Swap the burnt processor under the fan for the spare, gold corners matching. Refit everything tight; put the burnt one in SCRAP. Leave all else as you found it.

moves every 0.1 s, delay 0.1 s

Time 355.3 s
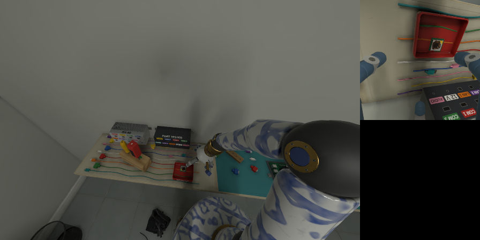C545 R518662331469593518414464535111t500437646i555532646m445532647e552539273 E525545

R438504492517470503500
R438503493518471502500
R437502493518471502500
R438502493519473502500
R442502494519475502500
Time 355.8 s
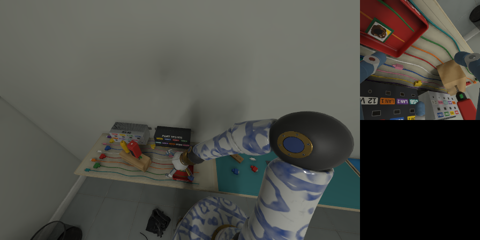C545 R487664327456586524411460479111t500437646i555532646m445532647e553544283 E525545

R453501495515480502500e491519528
R466501496511486501500e491515520
R482501498507493501500
R494500499
hold
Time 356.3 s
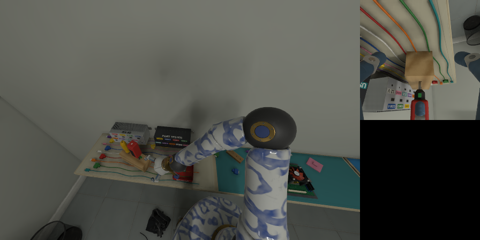C545 R465665324446579529424469443111t500437646i555532646m445532647e549551295 E525545

hold
R493508506500499500500
R487516511
R486515511500499500500
R489508508
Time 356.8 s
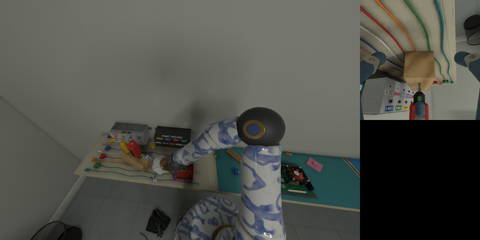C545 R461669327446579529425469442111t500437646i555532646m445532647e546557301 E525545

R492503505
R493501503
R493500503
R494500503m497502500
R496499502
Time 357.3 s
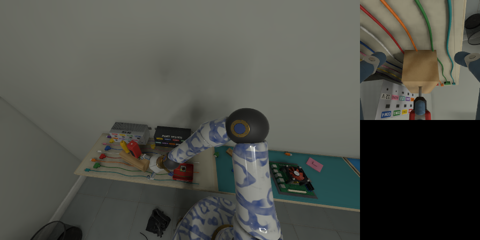C545 R457671329445579529425469441110t500437646i555532646m447531647e542558302 E525545

R498499502
hold
Rm496502499
R503500498m495502499
R509499495m494502499
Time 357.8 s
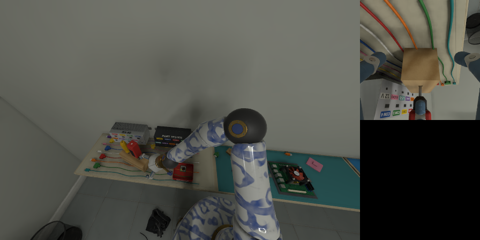C545 R456671330445579529425469441109t500437646i555532646m448530647e541558302 E525545

R517493491
R521488489m500500501
R515492493m502500500
R505498497
hold
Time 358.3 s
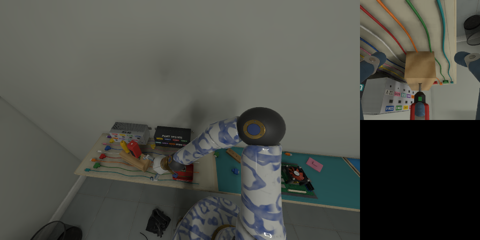C545 R464667327445579529425469441112t500437646i555532646m444532647e548554299 E525545

hold
R500487498494505497500t500502500i497498500m503498500
R499475495489510495500t500508500i492495500m508495500
R495470494490511496500t500511500i489493500m511493500
R494472496491510497500t500510500i489494500m511493500
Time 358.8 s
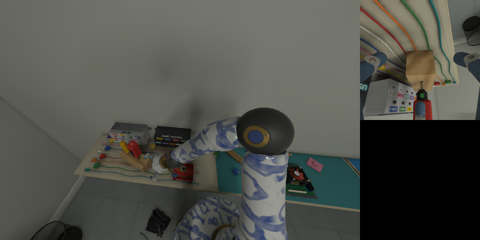C545 R464663325450583526420468450105t500439646i553530646m448530646e541546287 E525545

R495473498492510497500t500506500i489494500m511494500
R495473497492510497500t500504500i491495500m505497500
R492468498490513495500t500504500i496497500m504497500
R486458500486518492500t500506500i496498500m504498500
R479452504485522490500
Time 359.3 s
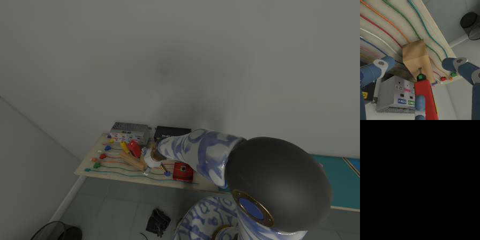C545 R461647323460589520410466473077t500450646i538522646m460523646e527538263 E525545

R474453509486524489500t500505500
R469461515488524489500i496498500m503498500
R465471520489523489500t500509499i488493498m512493498
R466483524490521490500t500503500i497498500m503498500
R471495528492519491500t500500501i503502500m498501500
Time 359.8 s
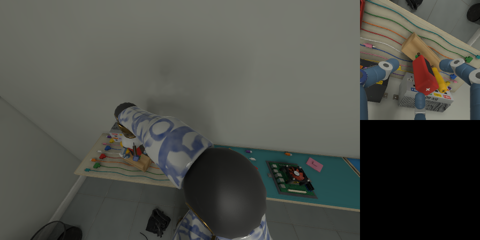C545 R445623329487599507404486525059t500460646i531518646m469518646e506549269 E525545

R480505527494516492500t500497500i507504501
R488512524496513493500t500498500m495503501
R495512516498508496500
R499507508499503499500
hold
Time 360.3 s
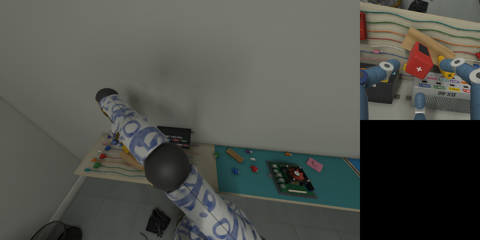C545 R438626340501600500412500547068t500458646i536521646m464521647e494565281 E525545

hold
hold
hold
R501509499498501498500
R501519499497501495500
R500529499498501496500
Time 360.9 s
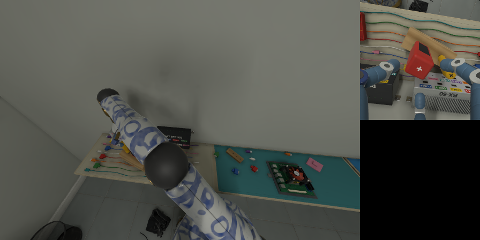C545 R438629340502600498412503548068t500458646i536521646m464521647e492568283 E525545

R501536499
R502538499
R501537499
R500531499
R500524499
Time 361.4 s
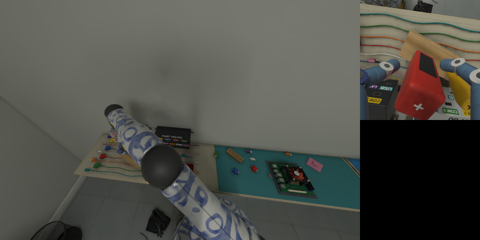C545 R438647340505600497413506549068t500458646i536521646m464521647e490570283 E525545

R501516500
R501509500
R500504500
R500502500
hold
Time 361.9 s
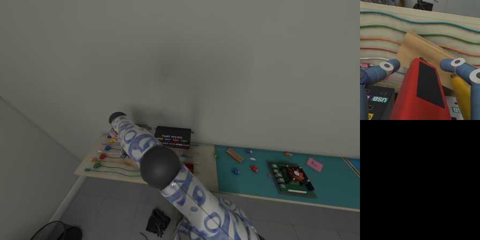C545 R438655339505600497413506549068t500458646i536521646m464521647e489572283 E525545

hold
hold
Rt500505500i495497500m505497500
Rt500511500i491494500m510494500
Rt500512500i490494500m511494500
Rt500512500i490494500m511494500
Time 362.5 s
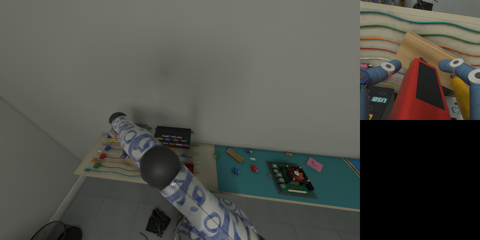C545 R438655340505600497413506549055t500465647i531518646m469518647e489572283 E525545

Rt500502500i498499500m501499499
Rt500505497i490495496m509495495
Rt500517492i475486487m524486487
Rt500529485i463479476m536480476
Rt500528485i463479476m536480476
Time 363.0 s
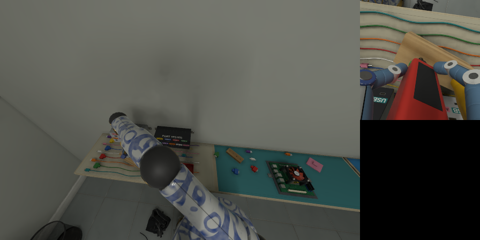C545 R438655339505600497413506549043t500471645i527515646m474514645e489572283 E525545

Rm536482477
R500495500t500527486i463481477
R500490500
R500483500
R500476500
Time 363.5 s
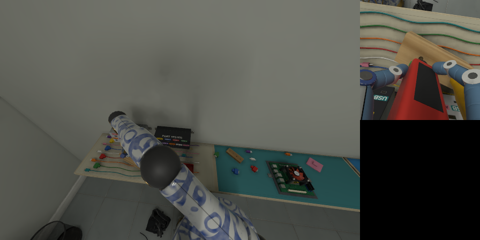C545 R438652340505600497413506549041t500473645i527514645m475513645e490571283 E525545

R500471500
R499470500
R501470500
R506467500
R517467499
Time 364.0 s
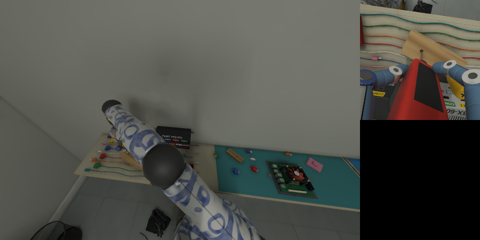C545 R439638340505600497413506548041t500473645i527514645m475513645e492569283 E525545

R531469498e519472488
R543474497e525467483
R550480496500500500500e530466483
R554486497e532469483
R555490497500500500500
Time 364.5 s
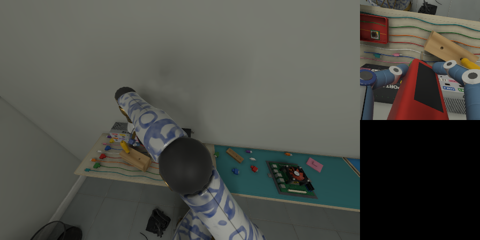C545 R462624338504600497413505549041t500473645i527514645m475513645e507551274 E525545

R554492496
R555494496
R555495496
R555497496500500500500i463482476m536483477
R555498497
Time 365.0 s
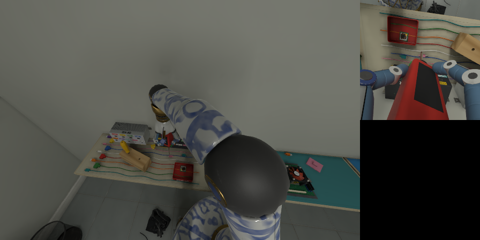C545 R492621336503600498413503548041t500473645i527514645m475513645e525540266 E525545

R555498497
R555499497
R555500497
R555500496
R554501496500500500500
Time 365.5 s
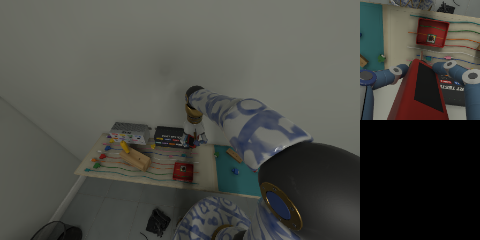C545 R522621335503600498413503548041t500473645i527514645m475513645e538535260 E525545

R554501497
R554501497
R554502497500500500500
R554502496m537484477
R553502496
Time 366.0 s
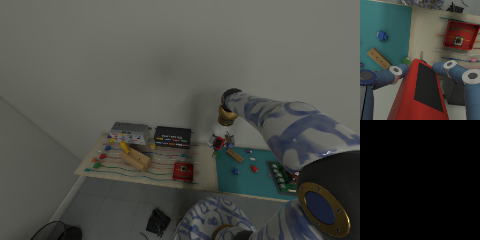C545 R552623333501600498413502548041t500473645i527514645m475513645e545534257 E525545

R553503497
R554504497
R554504497501500500500e500503513
R554503497e500505517
R553503497
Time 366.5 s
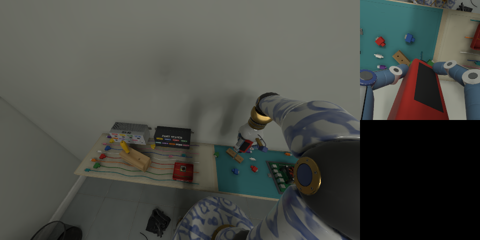C545 R581625331501600499412501548041t500473645i527514645m476514645e547535263 E525545

R554504497
R554504497
R554504497
R554505497500500500500
R554505497
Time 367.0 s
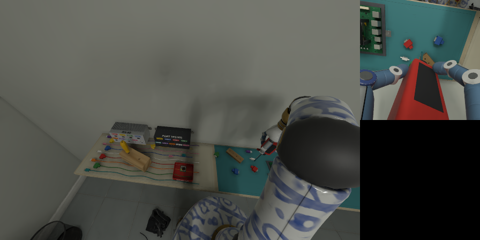C545 R608628330501600499412501548041t500473645i527514645m476514645e551539274 E525545

R554505497
R553505497501500499500t500526487i462482475m537484477
R553506497e531520522
R553506497501501500500e534523521
R553506498
